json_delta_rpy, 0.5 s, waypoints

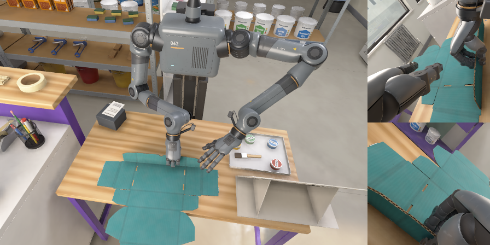R 443 -11 844, -18 -2 -98, 98 8 -18, 0, tips 17 40 122, 24 55 123, 6 55 124, -13 54 121. L 463 179 943, 6 -6 -100, -70 71 -8, 47, tips 71 -87 86, 34 -146 92, 6 -155 100, -22 -148 93. Base. Camera 1028 69 1752, -68 -6 -73, -12 99 3

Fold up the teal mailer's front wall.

{"right": {"position": {"x": -2.2, "y": -13.3, "z": 1.0}, "rotation": {"roll": 0.4, "pitch": 0.3, "yaw": 5.5}, "thumb": {"thumb_x": 4.2, "thumb_y": 25.8, "thumb_z": -12.6}, "index": {"index_x": -0.8, "index_y": -14.6, "index_z": -6.7}, "middle": {"middle_x": 0.0, "middle_y": -8.0, "middle_z": -4.1}, "ring": {"ring_x": -0.1, "ring_y": -5.2, "ring_z": -2.2}}, "left": {"grip": 0.49, "index": {"index_x": -0.1, "index_y": 0.0, "index_z": 0.1}, "middle": {"middle_x": 0.0, "middle_y": -2.0, "middle_z": -2.9}, "ring": {"ring_x": 0.0, "ring_y": -0.4, "ring_z": 0.4}}}
